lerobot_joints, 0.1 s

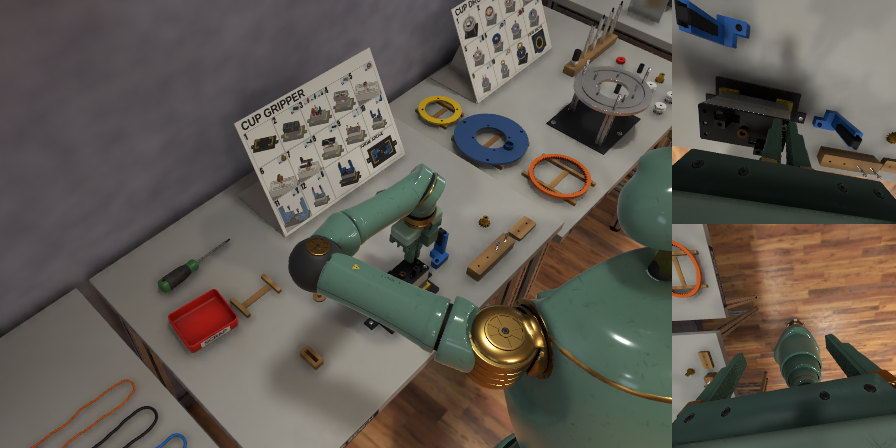R joints 141 84 -111 131 -119 130 -129, 330 -360 233, -1 0 -100, -77 -64 0, 110. L joints 103 52 -100 116 -121 100 63, 439 227 98, 0 0 -100, 49 -87 0, 8. Torso joints 304. Base. Camera -325 598 1184, 63 -17 -76, -26 -97 0
{"right_j1.pos": 141.0, "right_j2.pos": 83.9, "right_j3.pos": -110.7, "right_j4.pos": 130.9, "right_j5.pos": -119.2, "right_j6.pos": 130.1, "right_j7.pos": -128.8, "right_grip.pos": 100, "left_j1.pos": 102.8, "left_j2.pos": 52.1, "left_j3.pos": -100.2, "left_j4.pos": 116.4, "left_j5.pos": -121.3, "left_j6.pos": 99.5, "left_j7.pos": 62.6, "left_grip.pos": 7, "t1.pos": 303.9, "forward.pos": 0.0, "left.pos": 0.0, "turn_left.pos": 0.0}

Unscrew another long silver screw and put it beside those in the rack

{"right_j1.pos": 140.9, "right_j2.pos": 83.9, "right_j3.pos": -110.7, "right_j4.pos": 130.9, "right_j5.pos": -119.2, "right_j6.pos": 130.1, "right_j7.pos": -128.8, "right_grip.pos": 100, "left_j1.pos": 100.4, "left_j2.pos": 52.2, "left_j3.pos": -97.4, "left_j4.pos": 116.4, "left_j5.pos": -123.1, "left_j6.pos": 101.6, "left_j7.pos": 88.8, "left_grip.pos": 0, "t1.pos": 304.3, "forward.pos": 0.0, "left.pos": 0.2, "turn_left.pos": 0.0}
